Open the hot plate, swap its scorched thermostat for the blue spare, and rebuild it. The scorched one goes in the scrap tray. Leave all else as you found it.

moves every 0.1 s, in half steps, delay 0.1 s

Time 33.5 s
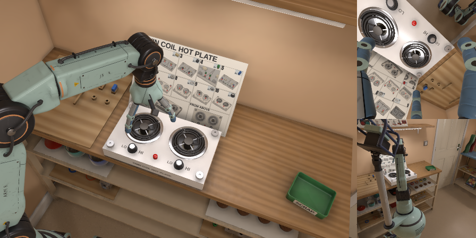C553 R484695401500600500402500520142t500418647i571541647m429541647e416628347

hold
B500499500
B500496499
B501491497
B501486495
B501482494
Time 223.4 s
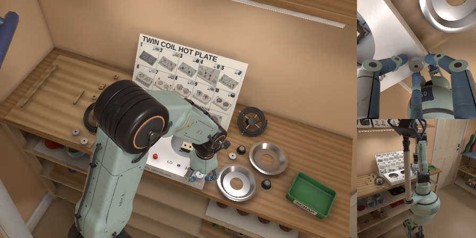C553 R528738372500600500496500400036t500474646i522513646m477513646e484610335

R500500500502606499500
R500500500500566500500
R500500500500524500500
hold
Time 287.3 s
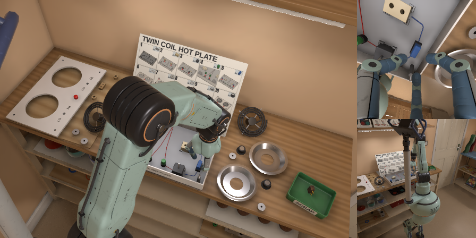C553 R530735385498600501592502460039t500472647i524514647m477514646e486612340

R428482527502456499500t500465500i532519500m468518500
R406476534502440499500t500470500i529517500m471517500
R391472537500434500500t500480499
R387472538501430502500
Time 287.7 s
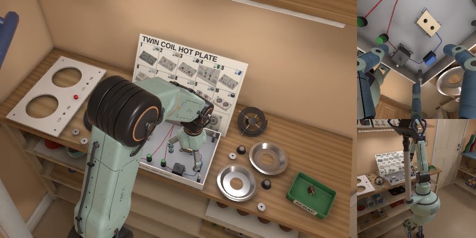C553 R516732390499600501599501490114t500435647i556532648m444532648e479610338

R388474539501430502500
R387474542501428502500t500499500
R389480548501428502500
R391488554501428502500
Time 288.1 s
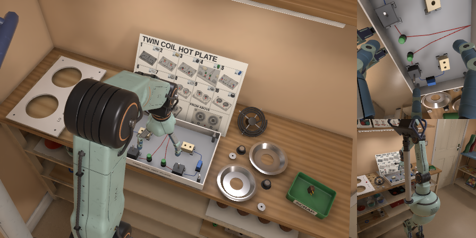C553 R491726398499600501591501542133t500425646i564537647m436537647e471607334

R393496560501426502500
R395500563501426502500
R394502565501426502500
R395502563501426502500
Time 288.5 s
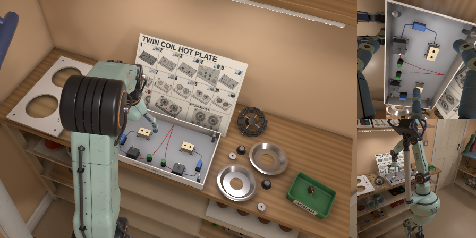C553 R468724411499600500555500584133t500425647i565537647m436537647e467609341

R394500565501426502500
R395502566501426502500
R398506567503426500500
R400510570503426500500
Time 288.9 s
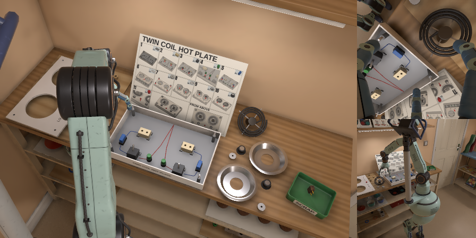C553 R445724425499600500502500600133t500425647i565537647m436537647e460615353

R405516576501428502500
R411524579501430502500
R414530582503430500500
R415530581503430500500
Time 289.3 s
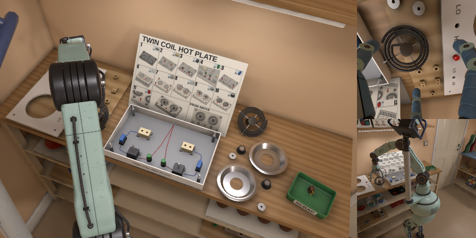C553 R424728441499600500449500586133t500425647i565537647m436537647e449626367

R415530581503430500500
R422528576503436500500
R439522559500452500500
R458516540501466502500
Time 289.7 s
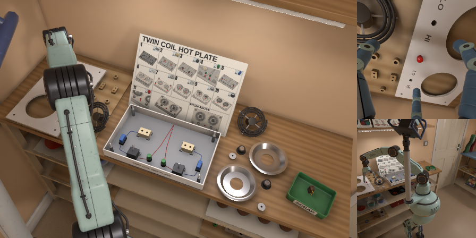C553 R406734458500600500413500549133t500425647i565537647m436537647e438645381

R481508521503482500500
hold
R500500500
hold
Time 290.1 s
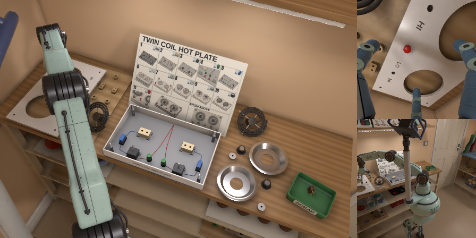C553 R401736463500600500406500535133t500425647i565537647m436537647e434654385

R500504500
R500522500
R500542500
R501552502500502500500
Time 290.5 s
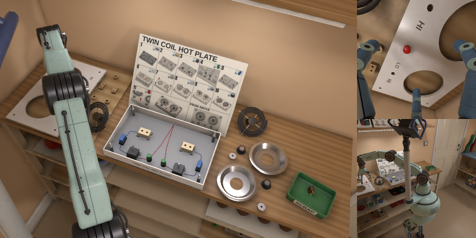C553 R400738463500600500406500535133t500425647i565537647m436537647e434654386

R501552502
R502538499
R502522499
R500508500
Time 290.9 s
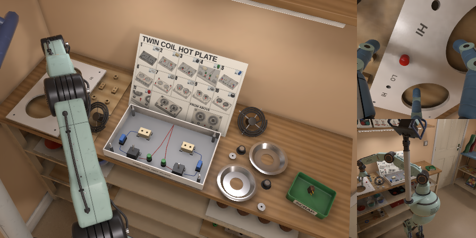C553 R401748463500600500407500536133t500425647i565537647m436537647e433658387

hold
R500500500
hold
Rt500507500i496498500m504497500
Rt500513500i491495500m510494500
Ri491495500
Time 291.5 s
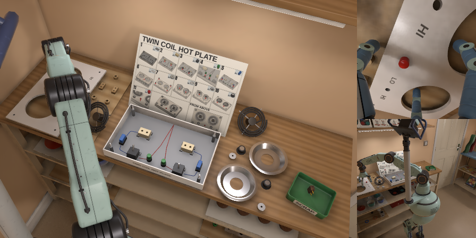C553 R401749463500600500407500536131t500427647i564537647m436537647e433658388

Rt500508500i491495500m509495500
Rt500499501i497498501m503498501
Rt500513502i478487500m522487500
Rt500532499i457475493m544474492
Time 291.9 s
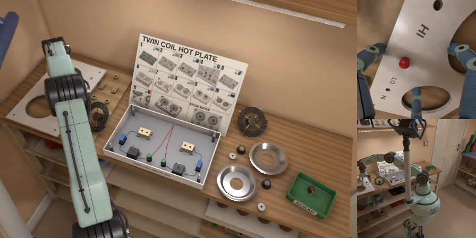C553 R401749463500600500407500536112t500436647i555532647m445532647e433658388

Rt500546493i444468481m556468480
hold
R502498499i447468481m554468480
R500492497i448467482m553466481
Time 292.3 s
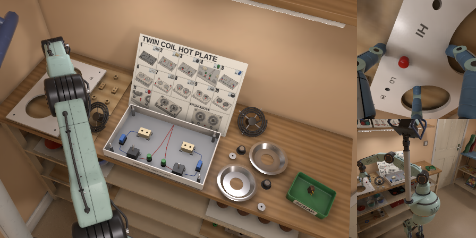C553 R401749463500600500407500536106t500437648i551531648m449531648e433658388

R500478497i448466482m552466481
R499462498
R499456498
R500458500
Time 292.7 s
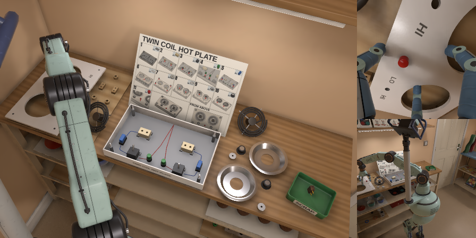C553 R401744463500600500407500536106t500436647i551531648m450531648e433656387

R500472500i449465482m550465481
hold
hold
Ri450465482m550465481
R500494500
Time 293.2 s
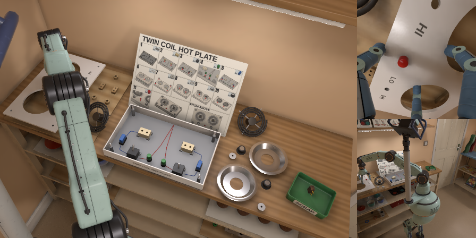C553 R401740463500600500407500536106t500436647i550531648m450530648e434654386

R500486500i451464482
R502474496
R509462481
R518454460500502503500i451464482m549465481
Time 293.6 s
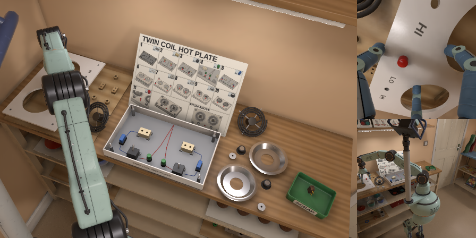C553 R401737462501600500407500536106t500435647i551530648m450529648e434653385

R528454436500504503500
R536458417501506502500
R539462407501506502500
R541462406498506501500t500546493i452465482m548465481
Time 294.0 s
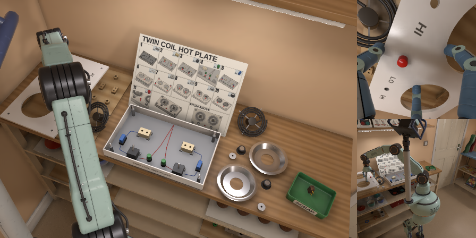C553 R407728447500600501408499539106t500435647i551529648m450529648e440636375

R545464408498508501500
R548468413498512501500
R560474419498522501500t500549493i453465483m547465482
R572482426498534501500
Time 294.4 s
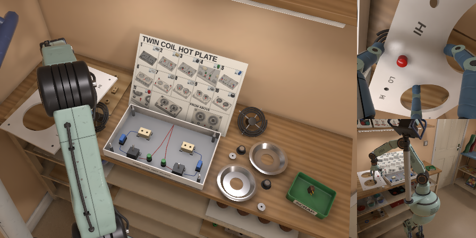C553 R418722428499600501411499546106t500434647i551528648m450528648e448619359

R581488434498542501500t500547494m546465482
R586490438498546501500
R588490437498548501500
R588492437500548500500
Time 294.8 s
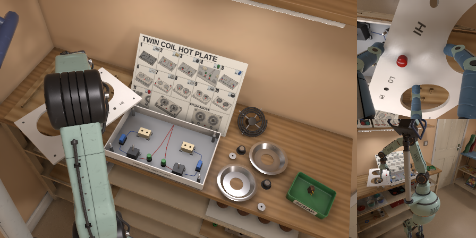C553 R435720413499600501430499572106t500434647i551528648m450528648e458611345

R587494442500548500500
R590496450500550500500i454465484m545465483
R593504465500552500500
R597514477500554500500
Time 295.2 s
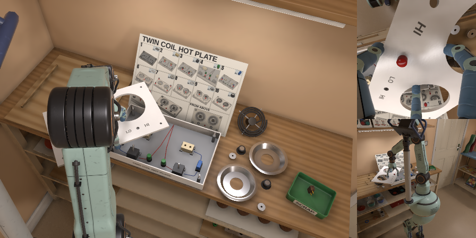C553 R455720401499600501462498592106t500434647i551528648m450528648e464606331

R598518486500554500500
R600520492500556500500
R600522492500556500500i455465484m545465483
R599522493500554497500
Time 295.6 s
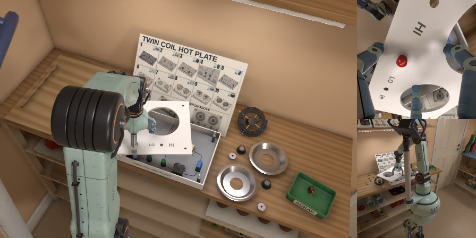C553 R476724397498600501503499600106t500433647i551528648m450527648e467606330

R581526493500546497500
R561532495502534499500i456464484m544465483
R534530500502520499500
R513524501
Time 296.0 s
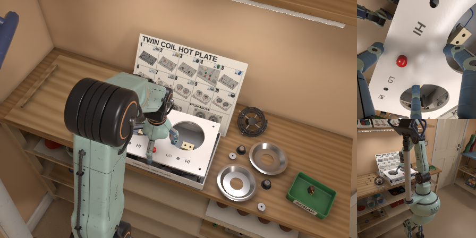C553 R492731396498600501533500594106t500433647i551528648m449527648e472608335

R502512499
hold
R500496500i457464484m543465484
hold
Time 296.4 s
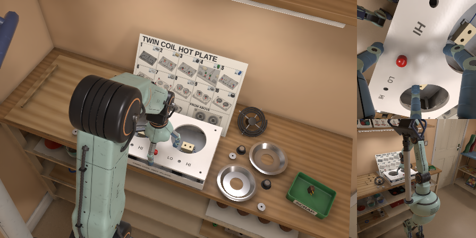C553 R493734396499600501534499594106t500433647i551527648m449527648e473609338

hold
R500496500502500499500
R500498500503500498500i458464484
R500500500
R500502500503502498500
R500502500
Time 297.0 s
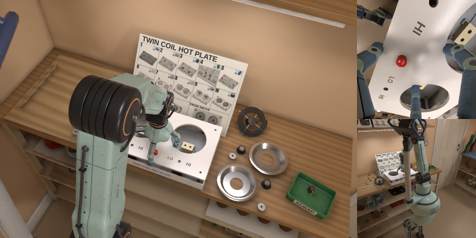C553 R493734396500600502534499594106t500433647i551527648m450527648e473609338

R500500500503500498500i459464485m541465484
hold
hold
R500500500
